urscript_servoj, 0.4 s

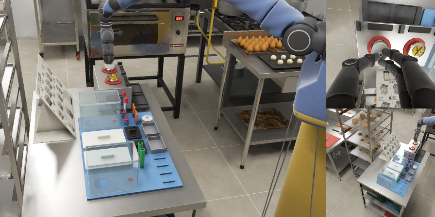R joints 0 115 -86 60 -2 58 45, 115 -1195 219, 5 7 -100, 70 71 8, 0, tips 0 -13 176, 15 12 178, -15 2 175. Torso joints 835. Base. Camera 1535 -42 1000, -75 -42 -51, -51 86 6
servoj([-0.0005, 2.0034, -1.4959, 1.0519, -0.0359, 1.0113, 0.7786])
rq_move(255)
set_thumb([0.000, -0.013, 0.176])
set_index([0.015, 0.012, 0.178])
set_middle([-0.015, 0.002, 0.175])
set_torso([0.835])
set_base([0.000, 0.000, 0.0000])

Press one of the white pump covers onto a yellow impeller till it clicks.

servoj([0.0001, 1.9972, -1.4966, 1.0521, -0.0367, 1.0054, 0.7775])
set_thumb([0.000, -0.006, 0.172])
set_index([0.015, 0.001, 0.173])
set_base([0.000, 0.000, 0.0002])
